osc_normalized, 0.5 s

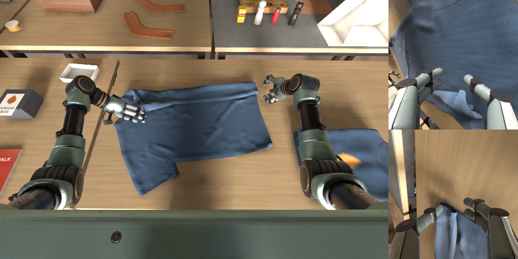R 696 -336 830, 62 13 -78, -73 -26 -63, 39, tips 0 -29 146, 12 27 147, -12 28 146. L 540 236 825, 2 -60 -80, 17 79 -59, 39, tips 0 29 146, 12 -27 147, -12 -27 147. Base. Head 0 60. Camera 121 0 1471, 49 0 -87, 0 -100 0

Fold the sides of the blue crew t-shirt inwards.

[-0.073, 0.014, 0.093, -0.295, 0.049, 0.469, 0.37, 0.000, 0.000, 0.000, 0.000, 0.007, 0.001, 0.000, 0.000, 0.000, -0.122, 0.002, 0.057, 0.117, 0.098, 0.309, 0.36, 0.000, 0.000, 0.000, 0.000, 0.000, 0.000, 0.000, -0.008, 0.000, 0.000, 0.000, 0.000, 0.000, 0.000]
